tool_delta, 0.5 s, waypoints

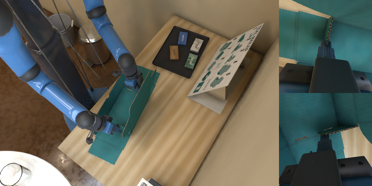R -159 1063 368, 45 89 12, 80 -34 -50, 0. L -53 1056 589, 19 98 -8, -39 0 -92, 2. Base. Camera 1912, -4 88 47, 100 4 0

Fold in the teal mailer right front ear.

R458479477519477494501 L498500506502498500498 B500500500
